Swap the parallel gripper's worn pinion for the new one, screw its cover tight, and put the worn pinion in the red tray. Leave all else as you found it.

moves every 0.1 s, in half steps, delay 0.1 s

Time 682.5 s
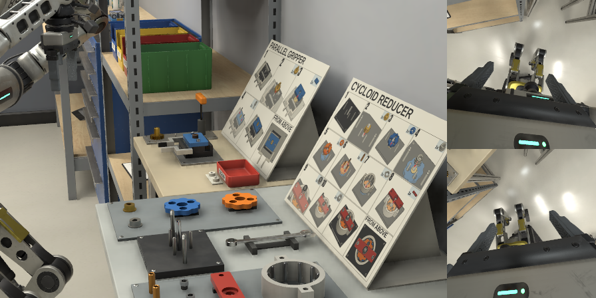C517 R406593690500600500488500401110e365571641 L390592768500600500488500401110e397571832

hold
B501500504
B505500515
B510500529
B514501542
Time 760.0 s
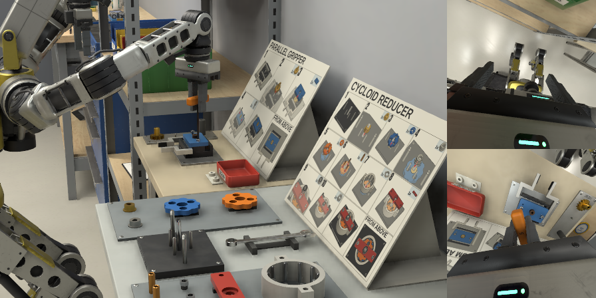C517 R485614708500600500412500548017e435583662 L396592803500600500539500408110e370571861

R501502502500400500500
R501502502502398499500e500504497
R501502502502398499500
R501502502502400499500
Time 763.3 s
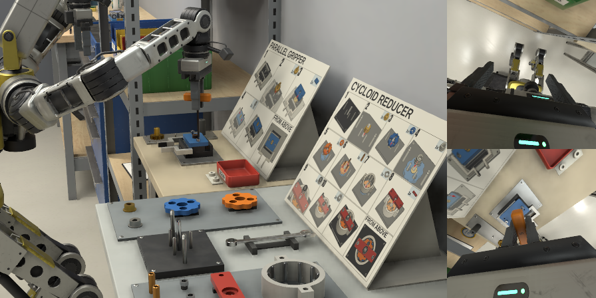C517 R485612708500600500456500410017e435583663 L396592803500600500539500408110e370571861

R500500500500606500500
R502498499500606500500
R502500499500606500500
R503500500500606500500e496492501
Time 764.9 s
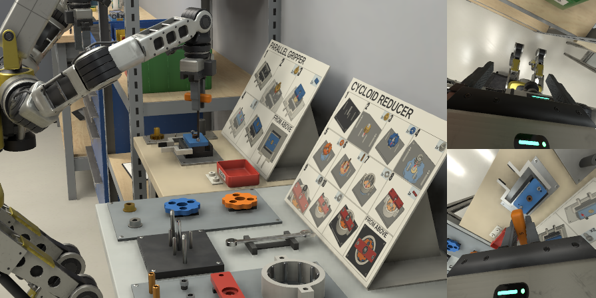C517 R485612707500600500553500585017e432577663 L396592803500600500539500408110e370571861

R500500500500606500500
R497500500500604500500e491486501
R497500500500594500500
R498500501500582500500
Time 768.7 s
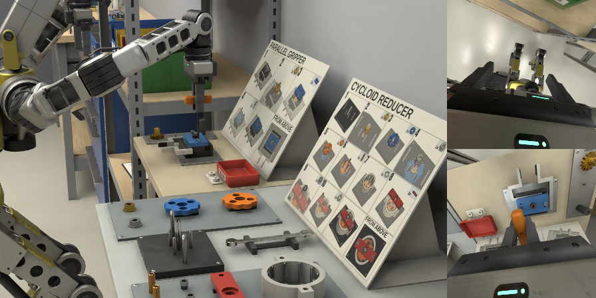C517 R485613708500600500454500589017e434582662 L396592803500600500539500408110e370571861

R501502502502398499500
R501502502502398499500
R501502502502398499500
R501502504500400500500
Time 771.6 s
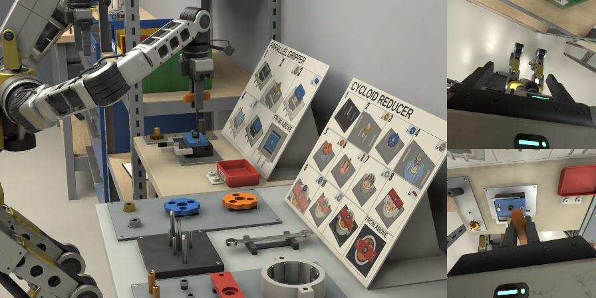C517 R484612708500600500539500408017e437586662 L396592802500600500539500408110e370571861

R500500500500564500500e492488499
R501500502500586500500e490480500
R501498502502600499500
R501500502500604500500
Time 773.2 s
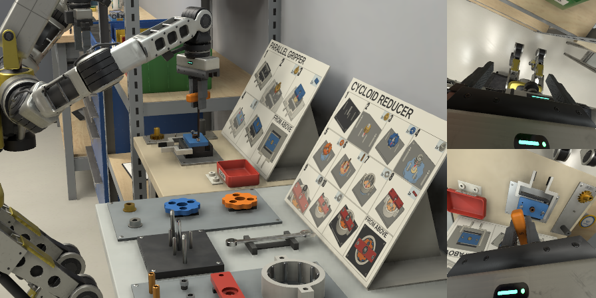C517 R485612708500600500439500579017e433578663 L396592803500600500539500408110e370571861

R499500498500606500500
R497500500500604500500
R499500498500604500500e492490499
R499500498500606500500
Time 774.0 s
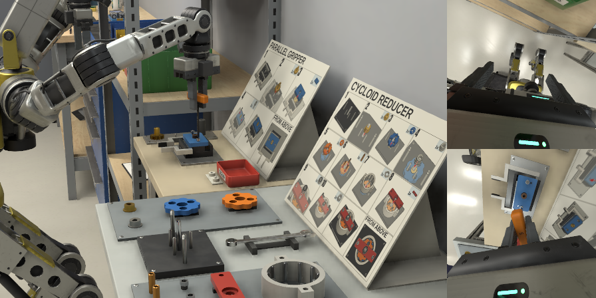C517 R485612707500600500587500549017e431575663 L396592803500600500539500408110e370571861

R500498500500582500500e500502500
R499498498500566500500
R500502500500548500500
R500500500500524500500
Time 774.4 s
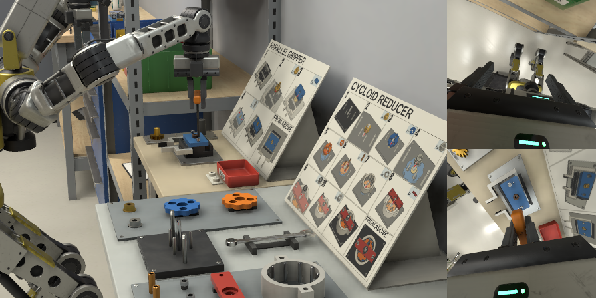C517 R485612707500600500600500494017e431575663 L396592803500600500539500408110e370571861

hold
R500500500500502500500
hold
hold
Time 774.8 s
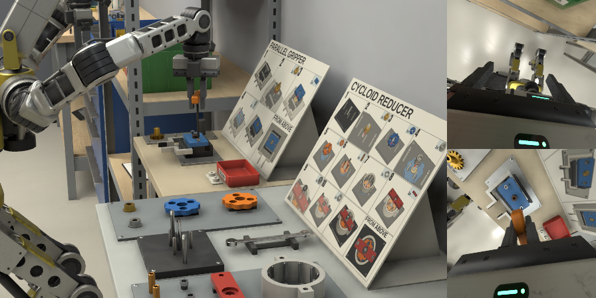C517 R485612707500600500599500487017e431575663 L396592803500600500539500408110e370571861

hold
R498500501
R498502501
R500504500
R499504498
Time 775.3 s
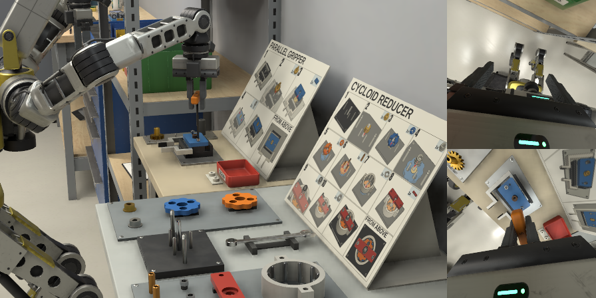C517 R484612708500600500599500487017e431575663 L396592803500600500539500408110e370571861

R499504498
R500504500
R500504500
R500504500
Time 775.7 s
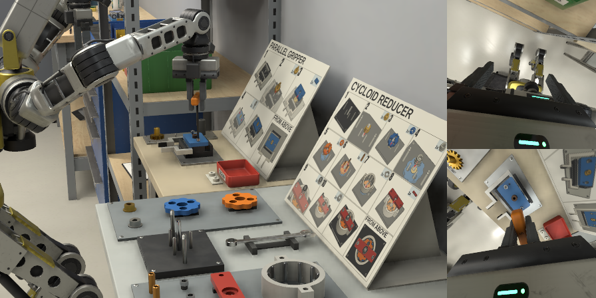C517 R484613707500600500599500487017e431576663 L396592803500600500539500408110e370571861

R500504500
hold
hold
R502502499501494502500
R503502500501484502500
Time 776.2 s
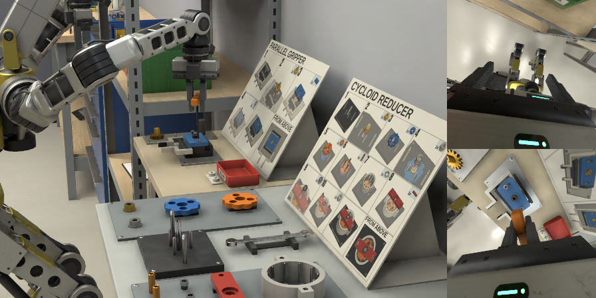C517 R484613707500600500599500488017e431576663 L396592803500600500539500408110e370571861

R501502502500472500500
R500502500502460499500
R500502500502444499500
R501502502500430500500
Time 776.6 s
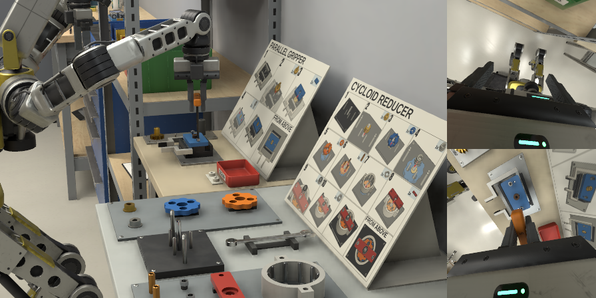C517 R484613707500600500598500519017e431577662 L396592802500600500539500408110e370571861

R501502502500416500500
R500502500500406500500
R500502500501400502500e500506497
R502502499501398502500
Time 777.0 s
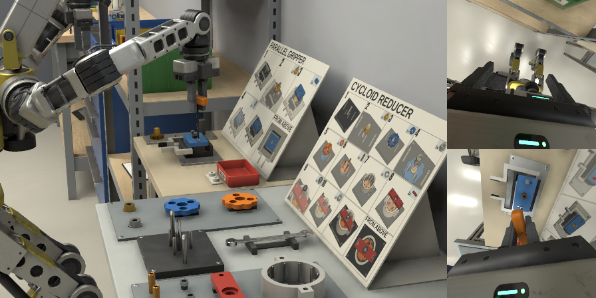C517 R485613707500600500563500578017e432579662 L396592803500600500539500408110e370571861

R500502500500400500500
R500502500500400500500
R500502500500398500500
R502502499501398502500e504504502
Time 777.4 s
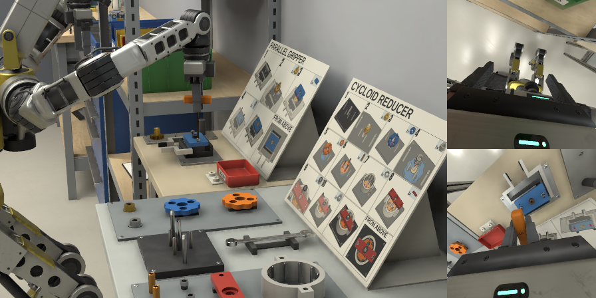C517 R485613707501600500490500600017e434581662 L396592803500600500539500408110e370571861

R500504503498400501500
R500504503498400501500
R498504501500398500500
R500504500501398502500
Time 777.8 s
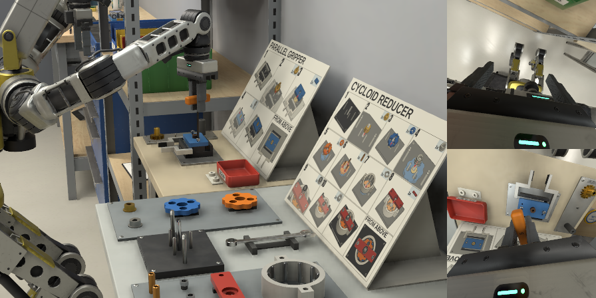C517 R485613708501600500424500564017e434583662 L396592803500600500539500408110e370571861

R500502500500398500500e503502500
R501502502498400501500
R500502500500400500500
R500502500500398500500
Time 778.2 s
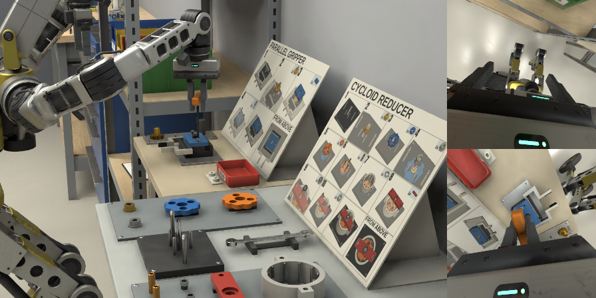C517 R485613708500600500400500502017e435583662 L396592803500600500539500408110e370571861

R500504500500398500500e502504499
R500504500500400500500
R500504500500400500500
R500504500500398500500
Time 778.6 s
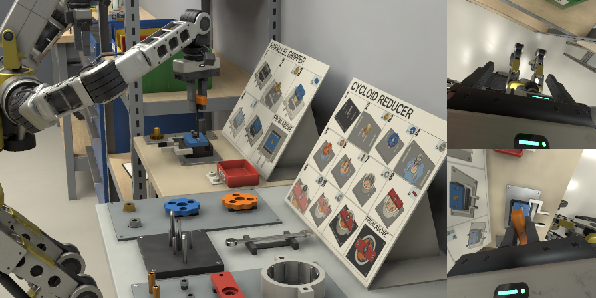C517 R484613708500600500434500425017e436585662 L396592803500600500539500408110e370571861

R500504500500400500500
R499504498500402500500e499500498
R500504500500412500500
R500504500500424500500
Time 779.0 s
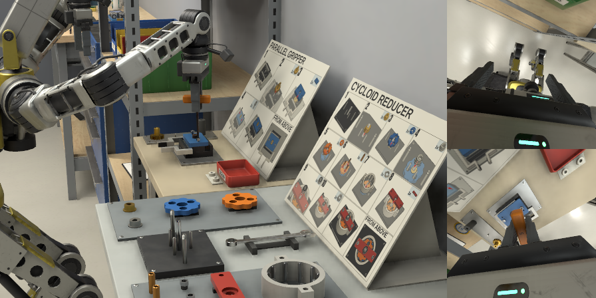C517 R484613708500600500501500400017e436586662 L396592803500600500539500408110e370571861

R502504499501438502500
R502504499501450502500
R500504500500466500500
R501504502500482500500
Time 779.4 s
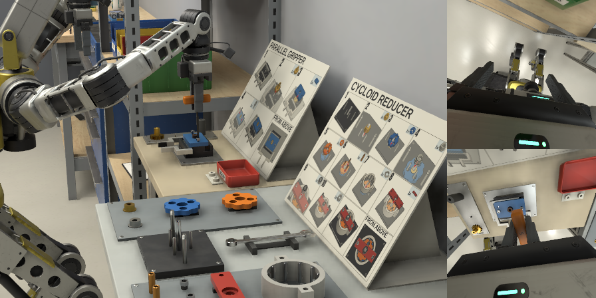C517 R484613707500600500539500408017e436587662 L396592803500600500539500408110e370571861

R501504502500492500500
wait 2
R500502500
R500498500
R500494500
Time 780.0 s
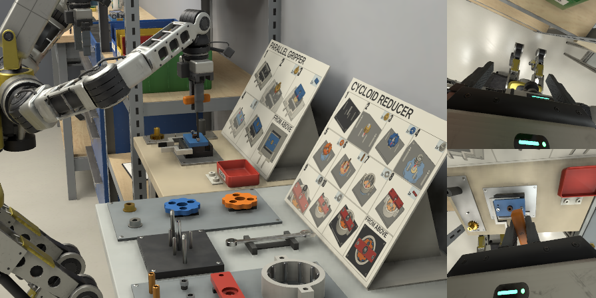C517 R484613708500600500542500409017e437587662 L396592803500600500539500408110e370571861

R498492501
R498490501
hold
R500498500500506500500
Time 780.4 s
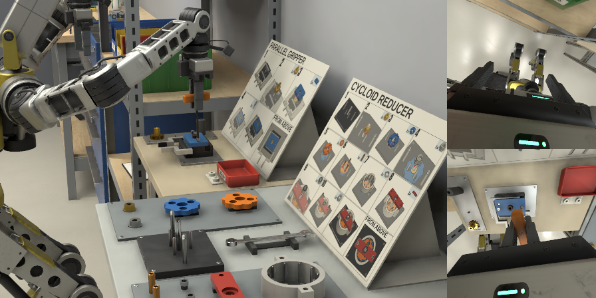C517 R484612708500600500542500409017e437587662 L396592803500600500539500408110e370571861

R500500500500516500500
R500500500500538500500
R501500502500562500500e494484502
R501500502500582500500
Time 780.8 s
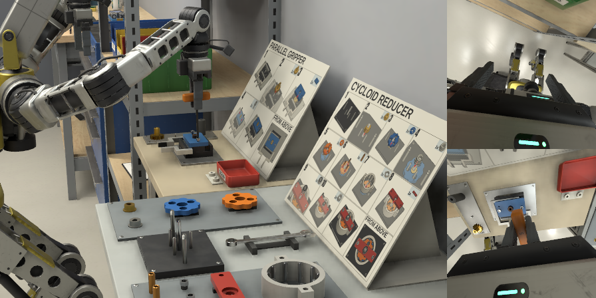C517 R484612708500600500522500402017e436585662 L396592803500600500539500408110e370571861

R501498502500594500500e493484500
R501500502500598500500
R501500502500600500500
R501500502500600500500
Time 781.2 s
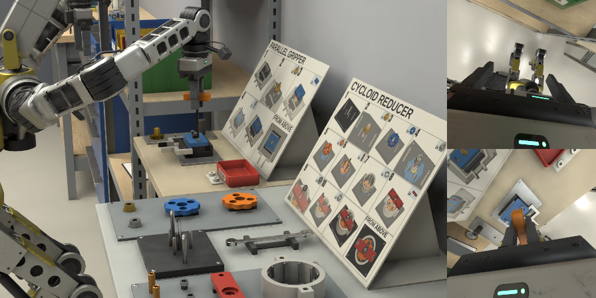C517 R484612708500600500461500408017e435583662 L396592802500600500539500408110e370571861

R502500499502600499500e496490501
R502500499502600499500
R502500499500600500500
R502500499500600500500
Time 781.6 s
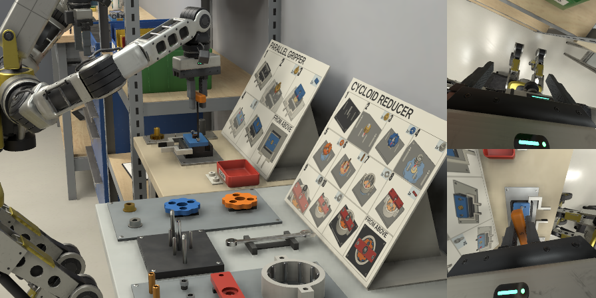C517 R485612708500600500405500470017e434582663 L396592803500600500539500408110e370571861

R502498499500600500500e494488502
R502498499500600500500
R502498499500600500500
R502500499500600500500
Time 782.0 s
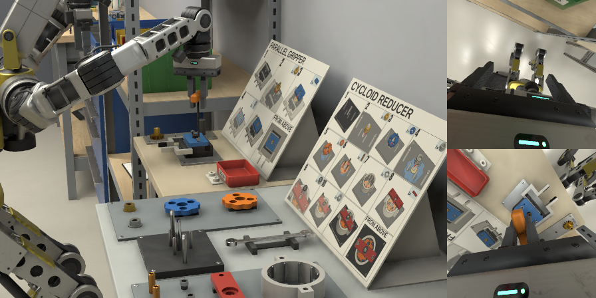C517 R485611708500600500411500545017e434580663 L396592803500600500539500408110e370571861

R499500498500600500500e493488500
R499500498500600500500
R499498498500600500500
R499500498500600500500
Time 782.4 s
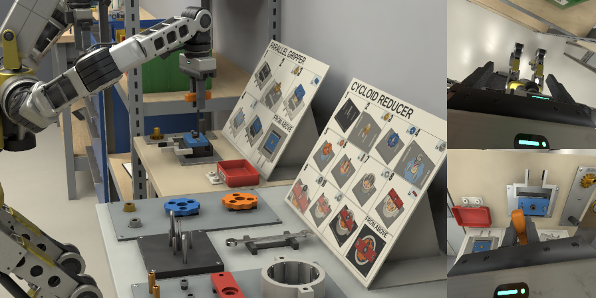C517 R485611707500600500467500594017e432578663 L396592803500600500539500408110e370571861

R499500498500598500500
R500500500500590500500
R500502500500578500500
R499502498500562500500
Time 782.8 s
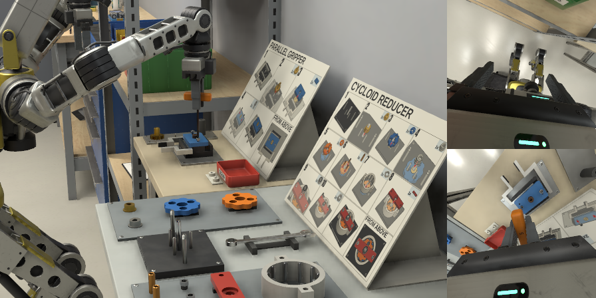C517 R485611707500600500537500593017e432577663 L396592803500600500539500408110e370571861

R499500498500544500500
R500498500500524500500
hold
hold
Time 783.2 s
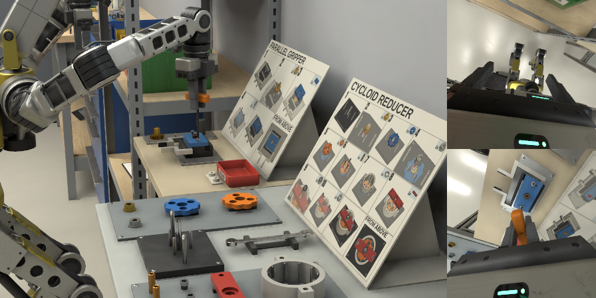C517 R485612707500600500561500579017e431577663 L396592803500600500539500408110e370571861

R500500500
R501502502
R501504502
R500504500
R500504500
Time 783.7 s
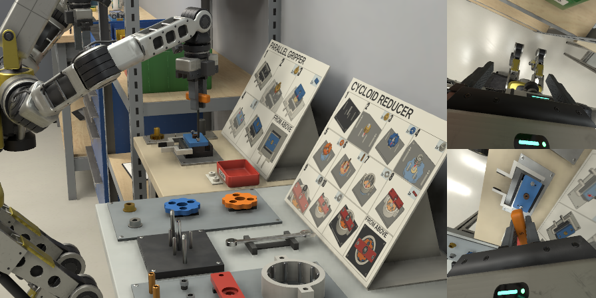C517 R485612707500600500561500579017e432577663 L396592803500600500539500408110e370571861

R500504500
R500504500
R499506498
hold
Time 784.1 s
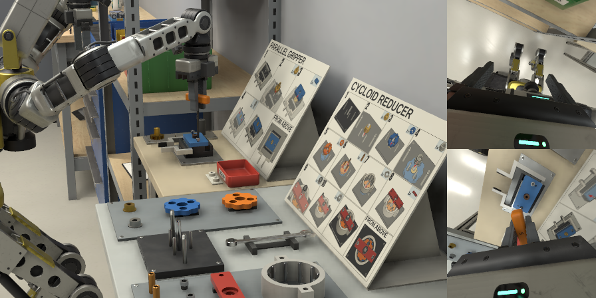C517 R485613707500600500561500579017e432577662 L396592803500600500539500408110e370571861

R500502500
hold
hold
R500502500500492500500
R500502500500480500500
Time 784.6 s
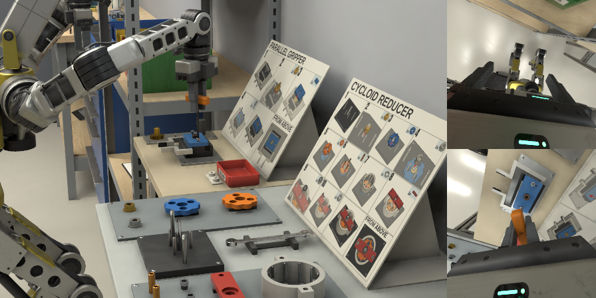C517 R485613707500600500560500580017e432577662 L396592803500600500539500408110e370571861

R500502500500462500500
R500502500500444500500e501500502
R500502500500424500500
R501502502498408501500
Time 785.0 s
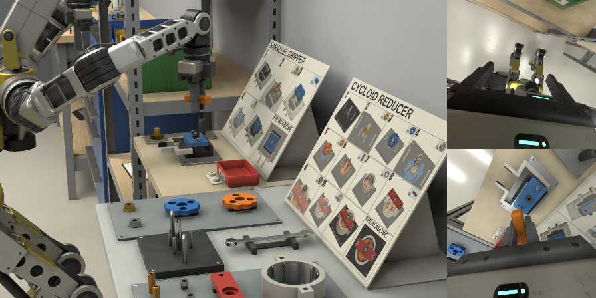C517 R485613707500600500529500596017e432578662 L396592803500600500539500408110e370571861

R501502502498400501500
R500502500500396500500
R500502500500394500500e503506498
R500502500500394500500
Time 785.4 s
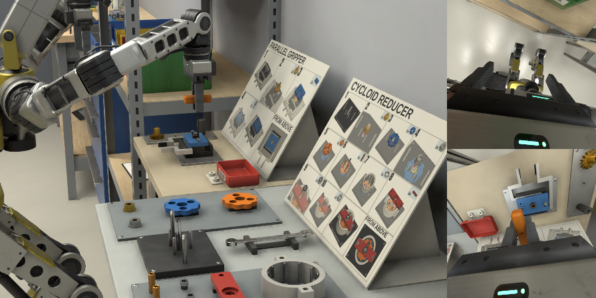C517 R485613708500600500454500589017e433580662 L396592803500600500539500408110e370571861

R500502500500394500500
R500502500500394500500
R500502500500394500500e504504502
R501502502498394501500
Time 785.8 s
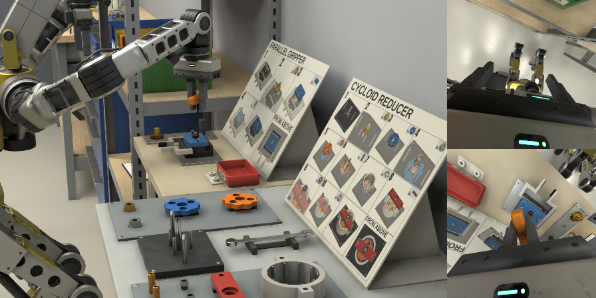C517 R485613708500600500404500528017e434582662 L396592803500600500539500408110e370571861

R501502502498394501500
R500502500500394500500
R499502498502394499500e499504496
R500502500500394500500
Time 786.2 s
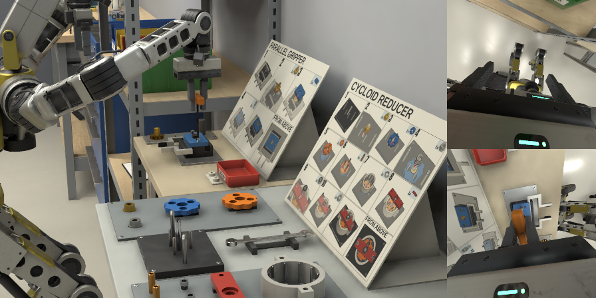C517 R485613708500600500414500449017e435583662 L396592803500600500539500408110e370571861

R500502500500394500500
R500502500500394500500
R500502500500398500500
R500502500500402500500e498502497
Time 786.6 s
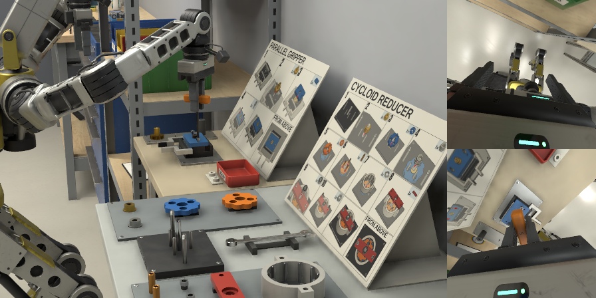C517 R484613708500600500468500405017e436585662 L396592803500600500539500408110e370571861

R500502500500416500500
R501502502500434500500
R503504500501456502500
R502504499503474500500
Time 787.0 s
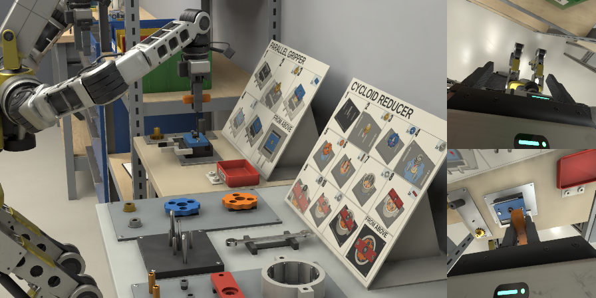C517 R484613708500600499534499406017e436585662 L396592803500600500539500408110e370571861

R500504500502488499500
hold
hold
R501500502
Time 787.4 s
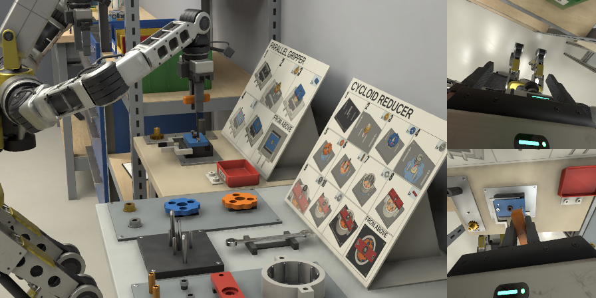C517 R484613708500600500542500409017e436586662 L396592803500600500539500408110e370571861

R500498500
R500494500
R500490500
hold
